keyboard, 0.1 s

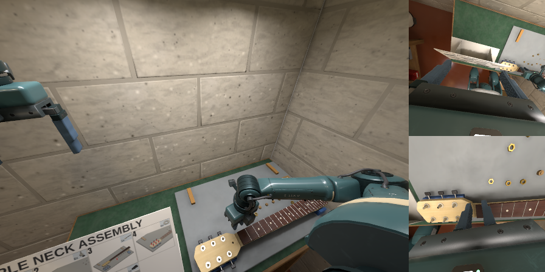R 125 554 260, -2 100 0, 87 2 50, 22. L -315 163 198, 0 100 0, 93 0 37, 110. Base. Head -22 32. Camera 651, 0 53 85, 100 0 0

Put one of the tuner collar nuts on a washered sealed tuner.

R> d6 f9 w14 q6
